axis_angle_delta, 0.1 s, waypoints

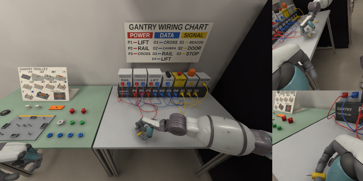R 514 -17 23, -27 54 -80, 89 45 0, 0, tips 24 42 133, 29 69 135, 9 54 79. L 301 409 144, -22 -14 -97, -51 86 -1, 12, tips 24 -35 133, 26 -81 136, 9 -54 93. Base. Head 0 37. Camera 205 0 603, 80 0 -60, 0 -100 0

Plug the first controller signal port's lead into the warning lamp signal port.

right position: 1.7 -2.7 3.8; rotation: -0.05 -0.01 -1.00 10.1; thumb: 0.1 0.8 -0.3; index: 0.0 -0.7 -0.3; middle: 0.0 0.2 -0.1
left position: 0.0 0.0 0.0; gripper: 1.1; thumb: 0.0 0.0 0.0; middle: 0.0 0.0 0.0
base: 0.0 0.0 0.0
head: -0.2 0.0
